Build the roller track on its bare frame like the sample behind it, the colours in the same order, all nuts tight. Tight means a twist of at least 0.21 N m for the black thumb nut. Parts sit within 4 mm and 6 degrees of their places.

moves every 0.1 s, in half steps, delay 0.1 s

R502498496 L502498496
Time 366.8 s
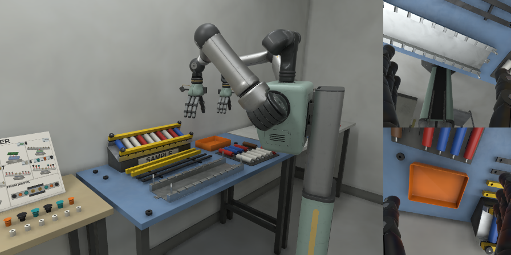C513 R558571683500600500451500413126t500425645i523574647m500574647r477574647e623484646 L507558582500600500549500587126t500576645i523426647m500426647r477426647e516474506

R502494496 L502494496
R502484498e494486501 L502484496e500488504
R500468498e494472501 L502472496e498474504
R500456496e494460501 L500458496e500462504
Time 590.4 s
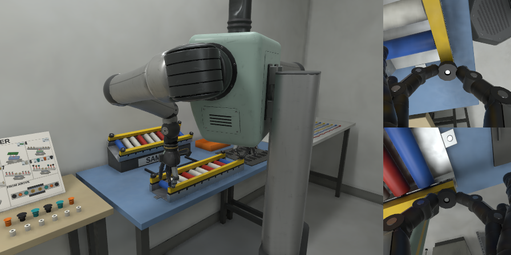C513 R570621595500600501589500546020t500480645i523578645m500517646r477578645e616507554 L479621510500600500544500410021t500521644i523419644m500482646r477422645e446518453

hold
R504500498500548500500e502514498 L502498498502546500500t500486495i500501500m500519493
R504500498500596500500t500514495m500480491 L502498498502594500500
R504500498500614500500e503522494 L502498498500612500500e509482513
R504500498500618500500 L502498498500614500500i500502501m500520492e507498507
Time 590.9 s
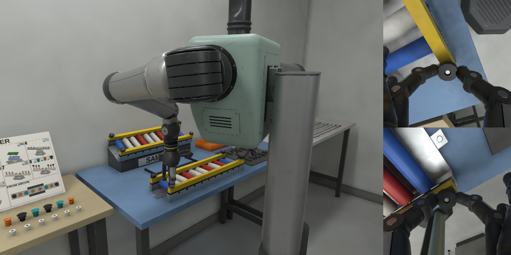C513 R570621595500600501600500503020t500480645i523578645m500517646r477578645e617511553 L480621510500600500501500400021t500521644i523420644m500482646r477422645e446514454

R504500498500618500500 L502498498500614500500e504504504
R504500498500618500500 L500498498500614500500e502502502
R504500498500616500500 L500498498500614500500e502502502
R504500498500616500500 L500498498500614500500e502498502
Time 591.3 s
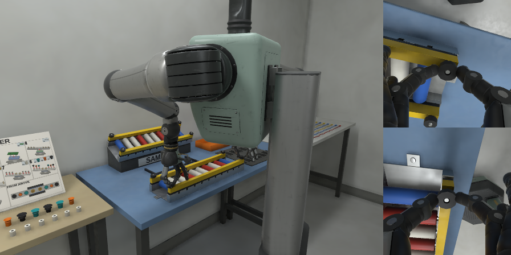C513 R571621595500600500567500426020t500480645i523578645m500517646r477578645e619516550 L480621510500600500426500433021t500521644i523422645m500482646r477422645e446515454

R504500500500618500500e498504500 L500498498500614500500e505496506
R504500500500616500500 L500496498500614500500e502500500
R504500498500616500500e498498502 L500498498502614500500
R504500498500618500500 L500498498502614500500e502498504
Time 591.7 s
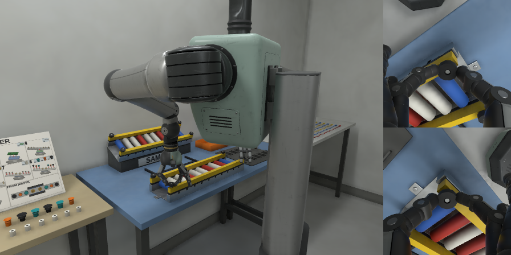C513 R571621595500600500486500401020t500481644i523578645m500518646r477578645e619517550 L480621509501600500401501512021t500521644i523422645m500482646r477422645e446514454

R504500498500616500500e498500502 L500498498500614502500e502510500
R504500498500618500500e497490506 L500498500500614502500e504504502
R502500498500616500500 L500498500500614500500e504496504
R502498498500616500500e496496504 L500496500500616500500e502500502
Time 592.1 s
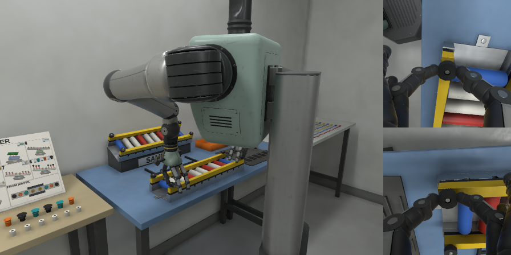C513 R571621595500600500415500447020t500481644i523578645m500519646r477578645e619517550 L479621509500600500443500582021t500520644i523422645m500482646r477422645e446514454

R502498498500616500500 L500496500502614500500e502502504
R502500498500616500500e497496506 L500498500502612500500e502498500
R502498500500618500500 L500496500502614500500e502500504
R502498500500616500500e496498504 L502498500500614500500e504504502
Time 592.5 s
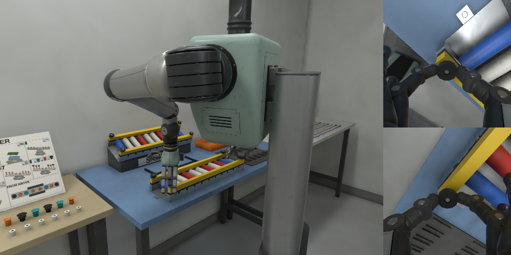C513 R571621595500600500405500530020t500481644i523578645m500519646r477578645e619517550 L479621509500600500525500597021t500520644i523422645m500481647r477422645e446514454

R502500500500616500500e495490509 L502498500500612500500e504500502
R502500500500616500500t500509497m500483494 L500498500502614500500t500490496m500516494e502500502
R502498500500618500500t500503499m500494498e496498504 L500496500502616500500t500497499m500506498e500504500
R502498500500616500500t500500499m500501500 L500496500502612500500t500501500m500499500
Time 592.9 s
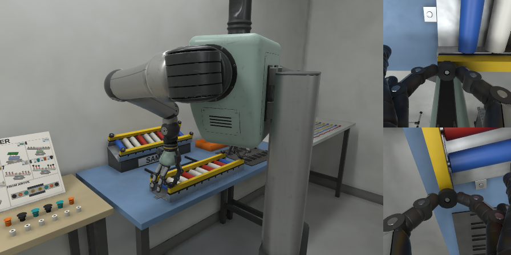C513 R570621595500600500461500592021t500480645i523578645m500519646r477578645e619516550 L479621510500600500589500545021t500520644i523422645m500481647r477422645e446515454

R502498500500616500500t500500499 L502498500500614500500e509476509
R502498500500608500500t500500499m500501500 L502498500500606500500m500499500
R500498500502568500500t500499500m500501500 L500498496500566500500t500500499
R498498498502516500500t500498500m500503500 L499498494500516500500t500502500m500497500
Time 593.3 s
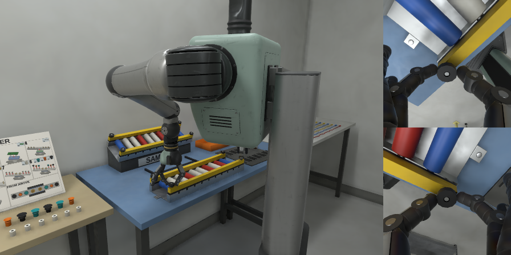C513 R571621595500600500539500592025t500478644i523578645m500520646r477578645e619519549 L479621511500600500595500469025t500522645i523422645m500480647r477422645e448510456

R498496498500454500500t500496500i500508496m500505500r500508496e498492504 L497498494500454500500t500506500i500492496m500495500r500492496
R500496498500406500500t500495500i500514492r500514492 L500498496500406500500t500506500i500486492r500486492
R500496498500386500500t500496500i500514492r500517489e495478511 L500500498500386500500t500504500i500485491r500486492
R502498496500380500500t500498500i500513491r500515489 L502500496500382500500t500501500i500487491r500487492
